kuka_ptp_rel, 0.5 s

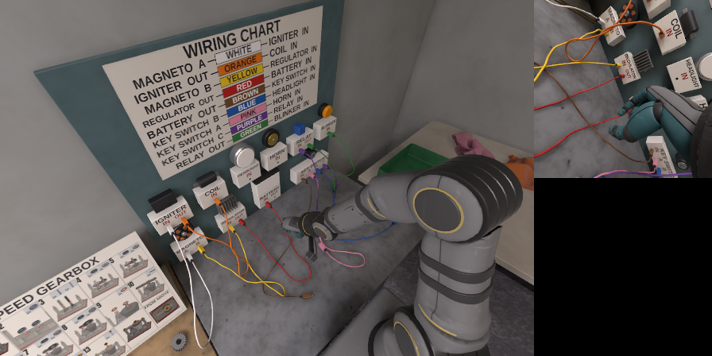R joints 30 14 21 138 -19 -14 -15, 450 -41 132, 14 -22 -96, 94 33 7, 12, tips 12 22 104, 13 57 105, 5 36 62. Torso joints 596. Base. Camera 124 252 800, 60 -40 -69, -62 -78 -8

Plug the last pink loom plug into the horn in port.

PTP_REL {A1 15.27, A2 2.47, A3 -0.76, A4 2.61, A5 -39.07, A6 -14.93, A7 -4.23}
GRIP(12.0)
